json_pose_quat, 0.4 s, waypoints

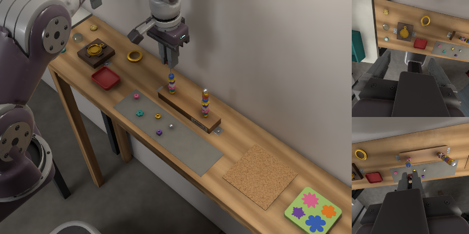R 530 -76 165, 0 0 -100, 3 -100 0, 13. L 491 188 258, 0 0 -100, 0 -100 0, 94. Base. Camera -2 -655 976, 41 44 -80, 69 -72 -5
{"right": {"position": [0.530, -0.076, 0.165], "rotation": [0.000, 1.000, 0.017, -0.001], "gripper": 0.013}, "left": {"position": [0.491, 0.188, 0.258], "rotation": [0.000, -1.000, 0.000, 0.001], "gripper": 0.094}, "base": [0.000, 0.000, 0.000]}

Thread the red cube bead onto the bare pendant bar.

{"right": {"position": [0.535, -0.071, 0.166], "rotation": [-0.001, 1.000, 0.018, 0.001], "gripper": 0.000}, "left": {"position": [0.490, 0.188, 0.258]}, "base": [0.001, 0.000, 0.000]}
